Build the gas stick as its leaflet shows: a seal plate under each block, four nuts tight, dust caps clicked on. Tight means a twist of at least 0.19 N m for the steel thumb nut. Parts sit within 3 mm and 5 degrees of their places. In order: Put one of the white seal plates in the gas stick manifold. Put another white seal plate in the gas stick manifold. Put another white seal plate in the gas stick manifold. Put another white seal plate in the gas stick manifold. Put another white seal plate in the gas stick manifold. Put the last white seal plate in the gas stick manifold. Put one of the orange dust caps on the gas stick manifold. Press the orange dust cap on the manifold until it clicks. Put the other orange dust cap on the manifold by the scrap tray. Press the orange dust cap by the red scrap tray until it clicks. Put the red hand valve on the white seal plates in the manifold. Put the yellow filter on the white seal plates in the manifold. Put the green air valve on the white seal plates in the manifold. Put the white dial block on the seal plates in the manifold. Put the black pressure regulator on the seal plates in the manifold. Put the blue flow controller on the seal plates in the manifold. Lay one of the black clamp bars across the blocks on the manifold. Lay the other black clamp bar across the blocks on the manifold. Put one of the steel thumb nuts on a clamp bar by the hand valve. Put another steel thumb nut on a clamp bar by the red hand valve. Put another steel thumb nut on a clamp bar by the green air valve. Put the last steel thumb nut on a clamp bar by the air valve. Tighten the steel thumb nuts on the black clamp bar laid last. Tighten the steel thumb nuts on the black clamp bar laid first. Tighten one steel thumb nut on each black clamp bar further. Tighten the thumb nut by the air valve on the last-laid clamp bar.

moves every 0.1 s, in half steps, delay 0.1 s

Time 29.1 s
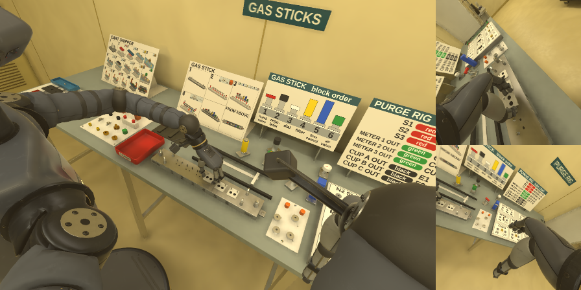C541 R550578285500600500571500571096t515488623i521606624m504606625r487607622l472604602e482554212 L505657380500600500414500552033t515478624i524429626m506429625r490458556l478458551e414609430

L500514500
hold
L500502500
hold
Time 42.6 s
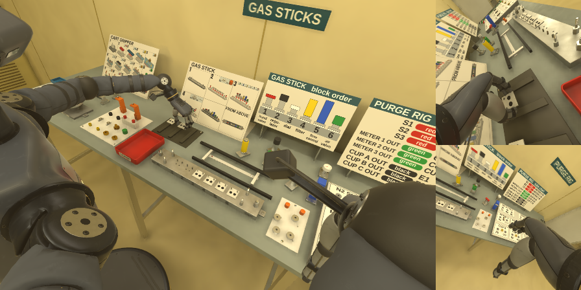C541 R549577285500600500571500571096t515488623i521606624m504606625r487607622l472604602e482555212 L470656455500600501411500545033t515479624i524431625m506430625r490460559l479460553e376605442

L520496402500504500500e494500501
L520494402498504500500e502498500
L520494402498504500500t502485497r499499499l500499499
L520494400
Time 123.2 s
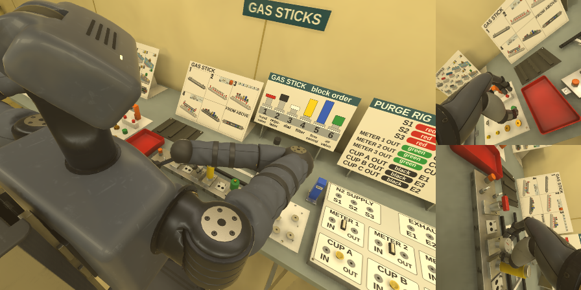C541 R494650387539592509476501597035t515521624i524571626m506571625r490543556l478542551e561599349 L413621434500600500452500412043t515482625i523424626m506425625r490460566l479461559e332581372

Ri500502500r500498507l501498506
Rr500500504
R500496500r500500504l500500503
R500476500r500500502l500500502
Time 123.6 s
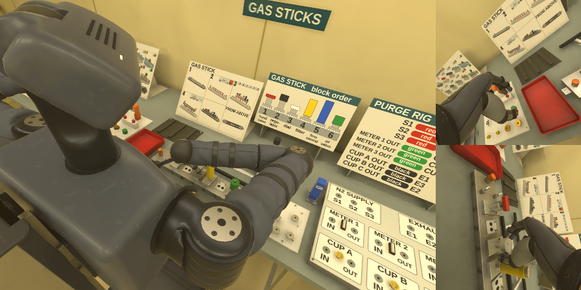C541 R493650387539592509476500597041t515519625i524574626m506575626r490541563l479539557e561599349 L413621435500600500452500412043t515482625i523424626m506425625r490460566l479461559e332581372

R502452500r500500502l500500502
R507434504501502502500
R517426508501508502500t500499500i500501500m500501500r500499501e511456497
R531438516503516505500r500499501e519464488
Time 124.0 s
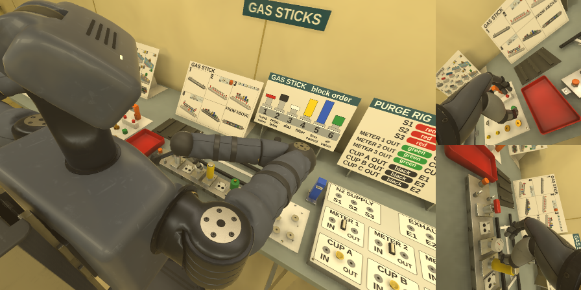C541 R494641388538592510476500597041t515519625i524574626m506575626r490541565l479539559e562595349 L413621435500600500452500412043t515482625i523424626m506425625r490460566l479461559e332581372

R547458526506524510500e527484476
R568482535509532515500i500501500e536500461
R582500543510540517500r500500501
R590510547512544517500
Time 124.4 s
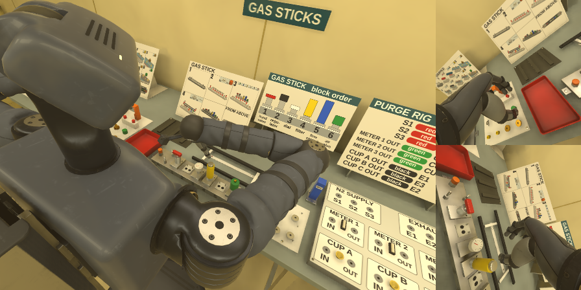C541 R506631394532595507498494600043t515518625i524575626m506576626r490540565l479540559e570591341 L413621435500600500452500412043t515482625i523424626m506425625r490460566l479461559e332581372

R589512548512546517500
R589512548513546515500
R591512547513544515500e520516468
R591514547514544518500e515514473
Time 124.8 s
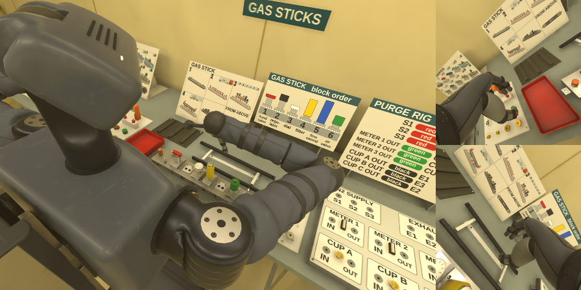C541 R525634405521598506533487594043t515518625i524576626m506576626r490540566l479540559e575596333 L413621435500600500452500412043t515482625i523424626m506425625r490460566l479461559e332581372

R591514547514546518500e509516482
R591514547512546517500e505514489
R591512547512546517500
R590512547512546517500
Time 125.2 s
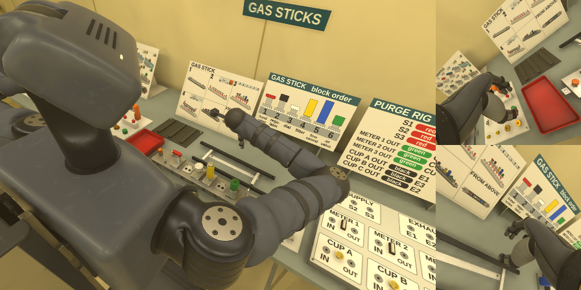C541 R545637416510599509565486575043t515518625i524576626m506576626r490540566l479540559e577599330 L413621434500600500452500412043t515482625i523424626m506425625r490460566l479461559e332581372

R590514547512544517500
R590514547513544515500
R590512547515546516500
R586512546514544518500e484502525
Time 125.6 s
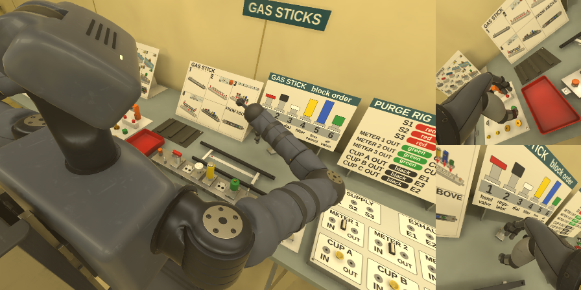C541 R563640425502599515585491551043t515518625i524576626m506576626r490540566l479540559e575602332 L413621434500600500452500412043t515482625i523424626m506425625r490460566l479461559e332581372

R582514543511542515500
R563508536510534511500
R541506525508522508500
R520502511505512505500
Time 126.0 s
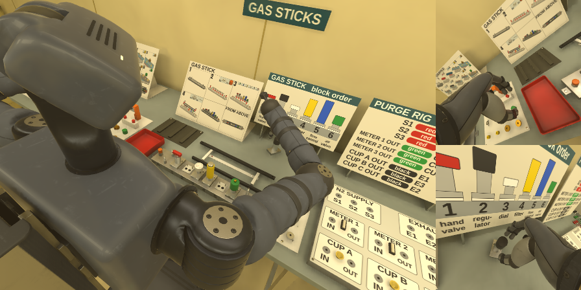C541 R580642435496597523597498522043t515518625i524576626m506576626r490540566l479540559e571602338 L413621435500600500452500412043t515482625i523424626m506425625r490460566l479461559e332581372

R505500503502504500500
hold
hold
hold
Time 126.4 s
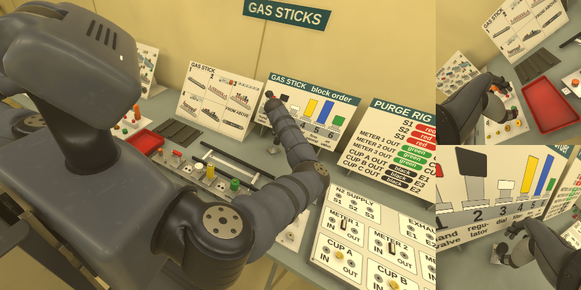C541 R583643436496597526599500517043t515518625i524576626m506576626r490540566l479540559e570603339 L413621434500600500452500412043t515482625i523424626m506425625r490460566l479461559e332581372

hold
hold
R500498502
hold
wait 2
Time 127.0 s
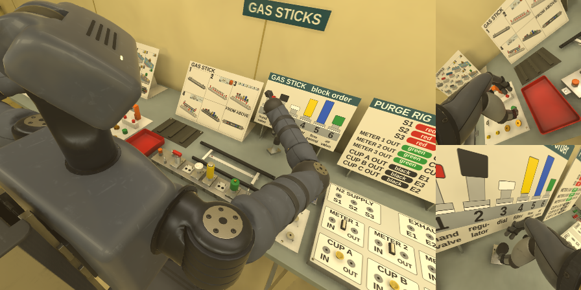C541 R582643437496597526598500517043t515518625i524576626m506576626r490540566l479540559e570602339 L413621435500600500452500412043t515482625i523424626m506425625r490460566l479461559e332581372

R496504499500506500500
R494510501500514500500
R496522501
R498532501500504500500
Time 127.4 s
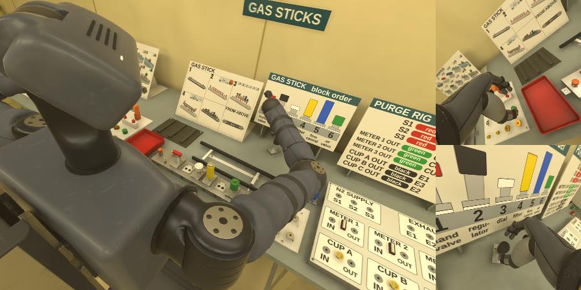C541 R581645437497597526599500511043t515518625i524576626m506576626r490540566l479540559e568604341 L413621435500600500452500412043t515482625i523424626m506425625r490460566l479461559e332581372

R500534500
R500526498500502500500
R500514498
hold
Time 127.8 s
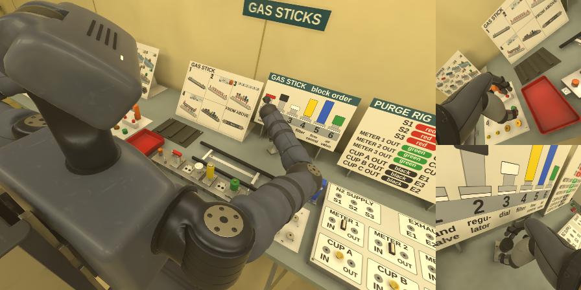C541 R582651437497597526600500510043t515518625i524576626m506576626r490540566l479540559e567606341 L413621434500600500452500412043t515482625i523424626m506425625r490460566l479461559e332581372

hold
R500500500t500506500i500495500m500495500
Rt500514500i500487500m500488500
Ri500487500m500487500
Rt500505499i500497499m500497499
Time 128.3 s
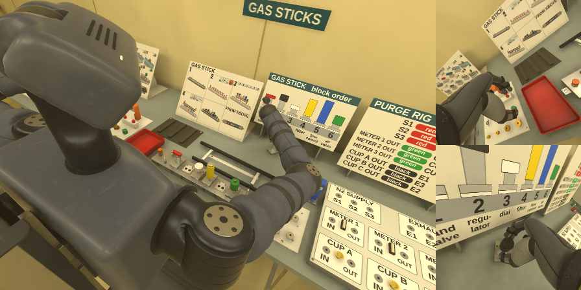C541 R582651437498597526599500510033t515523625i524571626m506571626r490540566l479540559e567606341 L413621434500600500452500412043t515482625i523424626m506425625r490460566l479461559e332581372

Rt501512496i499497498m500495497r500500498l500500499
Rt502523492i498492497m500491495r500500497l500500497
R500496500t503527490i498488497m499487495l501500497
R495476497500498500500m499487495r500500497
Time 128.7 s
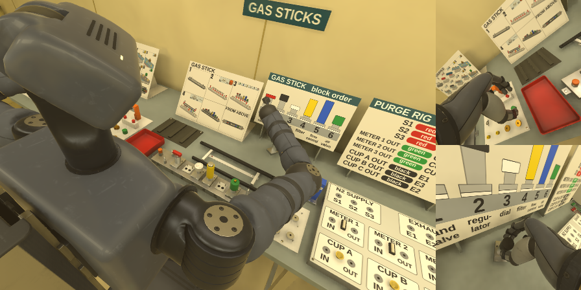C541 R581651437498597526599500510024t515528624i524567625m506569625r490540564l478540557e567606341 L413621435500600500452500412043t515482625i523424626m506425625r490460566l479461559e332581372

R483458492500496500500t503527490i498486496m499485494r500500497l501501498
R450456477500490500500l500500498e518484484
R418466464500484500500t502526490r500500497l500500498e522490477
R403470458500482500500l500500498
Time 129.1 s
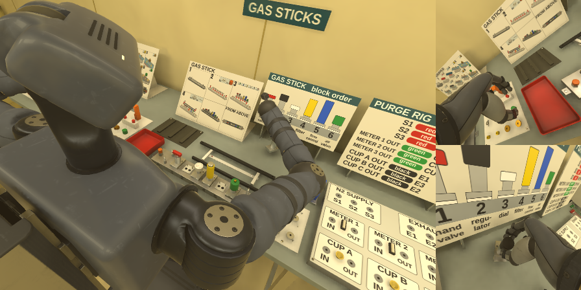C541 R574644433496597525599500516024t515529624i524567625m505568625r490540561l479540555e570604338 L413621435500600500452500412043t515482625i523424626m506425625r490460566l479461559e332581372

R401472457500480500500r500501497l500501498
R401474457500480502500
R401476457500480502500r500501498l500501498
R401474457498480500500e497496505
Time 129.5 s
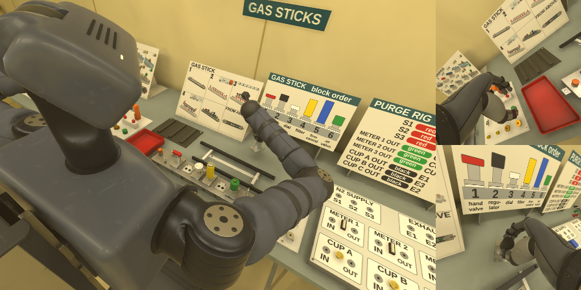C541 R552638424492596525595500530023t515529624i524567625m505568625r490541558l479541553e572605335 L413621435500600500452500412043t515482625i523424626m506425625r490460566l479461559e332581372

R401474457498480500500e493492513
R401472459500482502500r499501499l500501499e490496516
R399474459500480502500e484494523
R399472459500480500500e487468528
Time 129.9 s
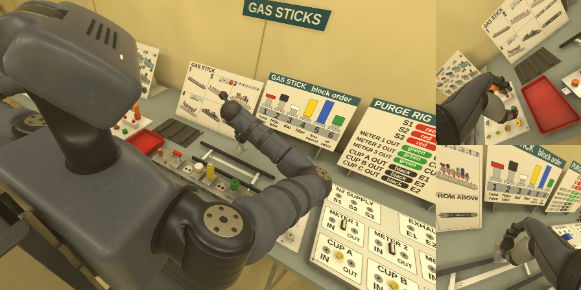C541 R531633415489597524590500543023t515529624i524567625m505568625r490542557l478542551e570604338 L413621435500600500452500412043t515482625i523424626m506425625r490460566l479461559e332581372

R401474457500480500500e486438534
R401474457498480501500e481426536
R401472457498480501500e470418540
R401472457500480500500e463412540 Le500500500
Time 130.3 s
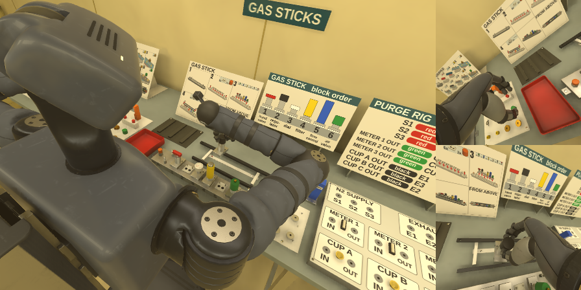C541 R512629407486597522584499555023t515529624i524567625m505568625r490542556l478542551e567594344 L413621435500600500452500412043t515482625i523424626m506425625r490460566l479461559e332581372

R405478458500482500500e456408539
R414492463498484501500e453424534
R427506470498486501500e454454530
R450534477498490500500e465500526
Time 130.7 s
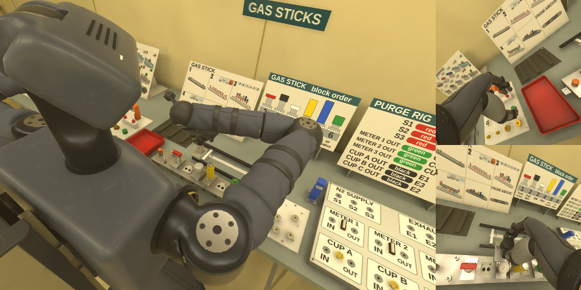C541 R489625397483597520575500566023t515529624i524567625m505568625r490542556l478542551e556574354 L413621435500600500452500412043t515482625i523424626m506425625r490460566l479461559e332581372

R468556486500492500500e479528520
R485560494e489534512
R497548497e497528505
R500526498e500514502
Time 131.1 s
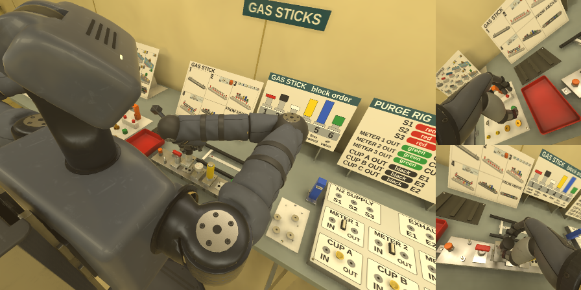C541 R483637394482597519572500570023t515529624i524567625m505568625r490542556l478542551e552580357 L413621435500600500452500412043t515482625i523424626m506425625r490460566l479461559e332581372

hold
hold
hold
hold
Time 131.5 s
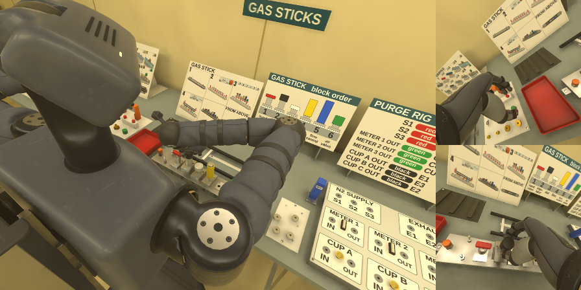C541 R483639394482597519572500570023t515529624i524567625m505568625r490542556l478542551e552581357 L413621435500600500452500412043t515482625i523424626m506425625r490460566l479461559e332581372

hold
hold
R500496498t501526490i498486495r500501499
hold
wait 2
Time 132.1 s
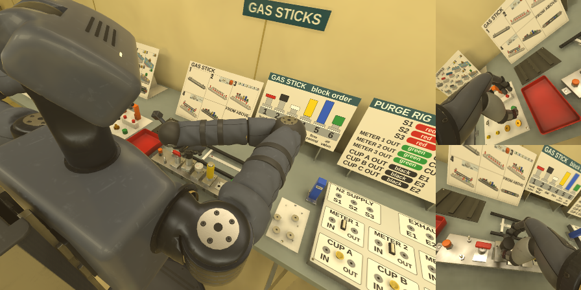C541 R483639394482597519572500570023t513529624i523566625m505568625r490543556l478542551e552581357 L413621435500600500452500412043t515482625i523424626m506425625r490460566l479461559e332581372

R498500500500504500500
R494504499500510498500
R493504496501512496500t504526490
R494504499501510496500
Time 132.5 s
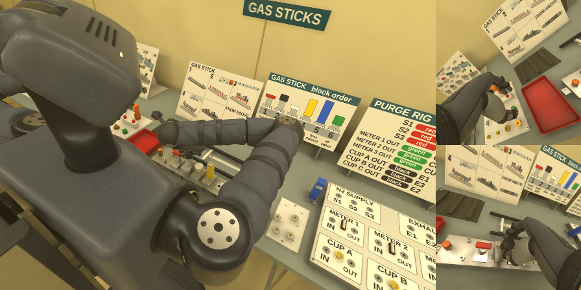C541 R483640394484597520575499566023t513529624i523566625m505568625r490543556l478542551e549582359 L413621435500600500452500412043t515482625i523424626m506425625r490460566l479461559e332581372

R496508499500506498500
R499512498
R500514498
R500512498
